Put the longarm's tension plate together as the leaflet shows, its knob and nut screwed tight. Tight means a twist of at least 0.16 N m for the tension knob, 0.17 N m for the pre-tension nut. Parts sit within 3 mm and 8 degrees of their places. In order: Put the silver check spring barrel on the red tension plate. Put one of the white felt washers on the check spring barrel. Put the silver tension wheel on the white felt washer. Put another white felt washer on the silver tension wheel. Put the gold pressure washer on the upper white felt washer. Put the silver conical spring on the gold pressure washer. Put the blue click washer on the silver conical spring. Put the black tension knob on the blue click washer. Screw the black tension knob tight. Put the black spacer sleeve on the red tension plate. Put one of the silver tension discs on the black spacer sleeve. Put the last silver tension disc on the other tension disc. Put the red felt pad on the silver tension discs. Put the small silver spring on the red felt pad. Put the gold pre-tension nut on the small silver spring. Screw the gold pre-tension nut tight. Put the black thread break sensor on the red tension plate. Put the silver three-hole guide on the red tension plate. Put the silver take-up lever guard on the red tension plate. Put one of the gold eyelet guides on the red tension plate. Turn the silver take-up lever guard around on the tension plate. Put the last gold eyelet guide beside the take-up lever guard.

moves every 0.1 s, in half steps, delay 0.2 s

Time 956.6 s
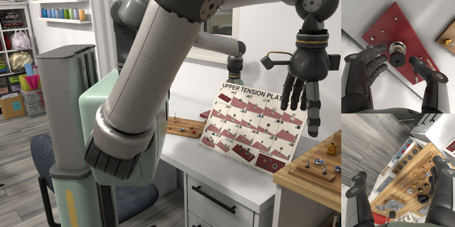C522 R570565408500600500512500599126t500425645i523574647m500574647r477574647e506499368 L576636623500600500400500495044t500531645i523470646m500470647r477470646e513542585

L498498496500396500500e506506502
L498498496500410500500
L498498498500422500500
L498498500500442500500
L498498500500460500500
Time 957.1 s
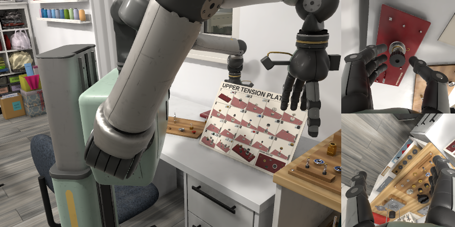C522 R570565408500600500512500599126t500425645i523574647m500574647r477574647e506499368 L576635623500600500447500415044t500531645i523470646m500470647r477470646e513546587

L498496498500480500500
hold
hold
Lt500499500i500501500m500503499r500501500
Lt500495500i500505500m500506499r500505500
Lt500492500i500508500m500505500r500508500
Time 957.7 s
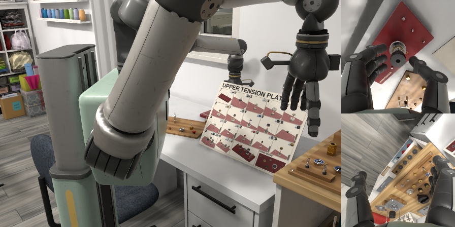C522 R570565408500600500512500599126t500425645i523574647m500574647r477574647e506499368 L577635623500600499477499403044t500531645i523470646m500470647r477470646e513547588

Li500506500m500504500r500506500
Li500505500m500504500r500505500
Lt500495500i500505500m500505500r500504500
Lt500499500m500505500
Lt500496499i500501500m500501500r500501500
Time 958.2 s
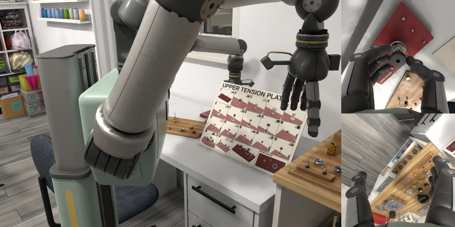C522 R570565408500600500512500599126t500425645i523574647m500574647r477574647e506499368 L577635623500600499477499403030t500524645i523478646m500477646r477478646e513547588

Lt500491497i500502499m500504498r500502499
Lt500487496i500503499m500506498r500504499
Lt500488496i500503499
L496496500502510500500t500488496i500504499m500508498r500504499
L496496500502522500500m500509498r500504499
L498496500500538498500
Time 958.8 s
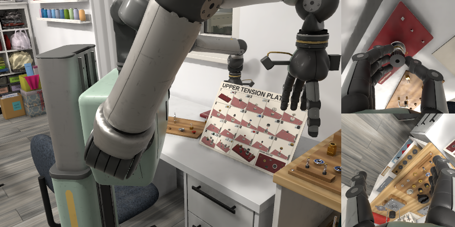C522 R570565408500600500512500599126t500425645i523574647m500574647r477574647e506499368 L576636623500600499476499403027t500521644i523483645m500477647r477483645e513548588

L498496500500554498500
L498496500500570500500
L498498500500584500500t500490497r500499500
L498498500500590500500
L498496500500592500500t500491497
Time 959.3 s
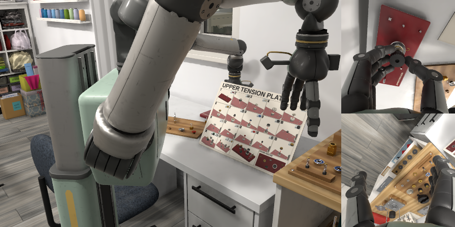C522 R570565408500600500512500599126t500425645i523574647m500574647r477574647e506499368 L576636623500600500433500426027t500521644i523486645m500477647r477486645e513545587

L498496500500592500500i500499500
L498496500500592500500t500492497e509474484
L498498498500590498500m500509498e509474484
L498496498500592498500
L498496498500592500500
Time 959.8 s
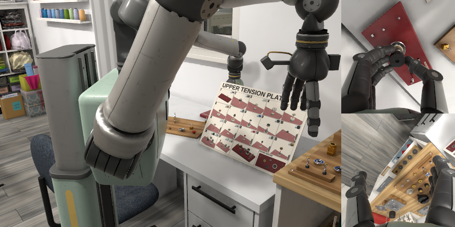C522 R570565408500600500512500599126t500425645i523574647m500574647r477574647e506499368 L576636623500600500400500502027t500521644i523485645m500477647r477485645e514540584

L498496498502592500500t500491497i500501500m500510497
L498496498500590500500
L498498496500592500500
L498498496500590500500
L498496496500592500500
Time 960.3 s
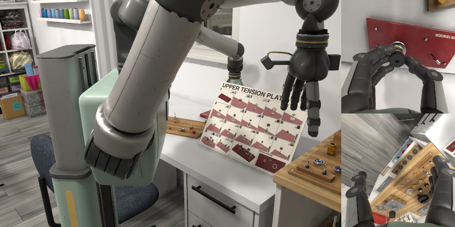C522 R570565408500600500512500599126t500425645i523574647m500574647r477574647e506499368 L576636624500600500436500577027t500521644i523485645m500477647r477485645e517534580

L498498496500592500500
L496498496500590500500
L496498496500590500500
L496498496500592500500
L496498496500592500500
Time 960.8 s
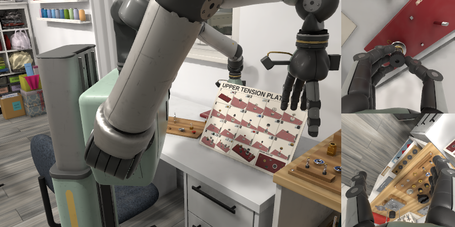C522 R570565408500600500512500599126t500425645i523574647m500574647r477574647e506499368 L577636624500600500517500599027t500521644i523486645m500477647r477485645e520529575

L496498496500590500500
L494498496500590500500
L494498496500590500500e523494479
L494498496500590500500e525498479
L496498498500592500500e523502481
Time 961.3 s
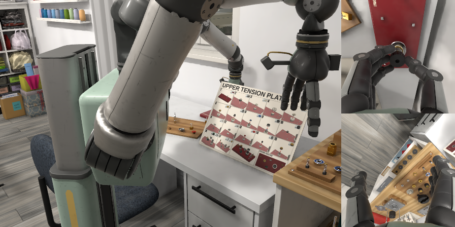C522 R570565408500600500512500599126t500425645i523574647m500574647r477574647e506499368 L577636623500600500590500544027t500521644i523486645m500477647r477485645e526526569

L494498498500590500500e523504483
L494498498500590500500
L494498498500592500500
L494498500500590500500
L494498500500590498500
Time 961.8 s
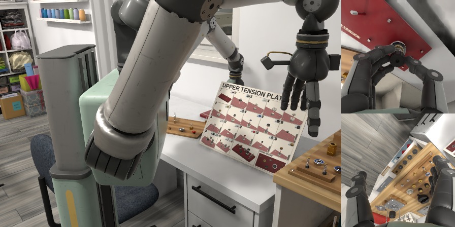C522 R570565408500600500512500599126t500425645i523574647m500574647r477574647e506499368 L577636623500600500595500468027t500521644i523486645m500477647r477485645e530525564

L494498500500592498500
L496498500500590500500
L496498500500590500500
L494498502500590500500
L494498502500590500500
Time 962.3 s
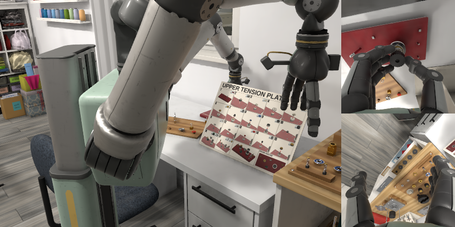C522 R570565408500600500512500599126t500425645i523574647m500574647r477574647e506499368 L577636623500600500538500407027t500521644i523486645m500477647r477485645e536527561

L496498500500588500500e516514495
L496498500500588500500
L496498500500576498500
L498498500500562498500
L498498500500546500500
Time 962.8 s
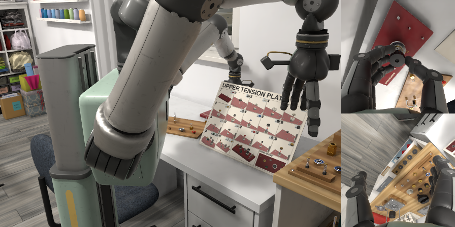C522 R570565408500600500512500599126t500425645i523574647m500574647r477574647e506499368 L576636623500600500457500410027t500521644i523486645m500477647r477485645e541531558

L498498500500530500500
L498498500500514500500
hold
L498498500
hold
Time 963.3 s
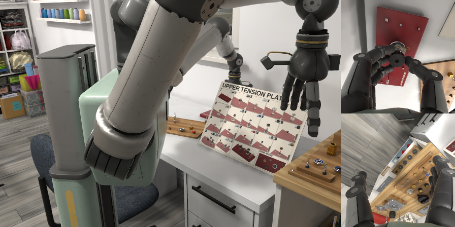C522 R570565408500600500512500599126t500425645i523574647m500574647r477574647e506499368 L576636623500600500432500427027t500521644i523486645m500477647r477485645e543533557

Lt500494498m500508498
Lt500498499m500503499
Lt500501500m500499500
Li500499500r500499500
Li500498500m500499500r500498500
Lt500501500m500499500r500498500
Lt500503500i500496500m500497500r500496500
Lt500507500i500490501m500494500r500491501
Lt500509500i500488501m500493500r500489501
Lt500506500i500490501m500496500r500490501
Li500494501m500499500
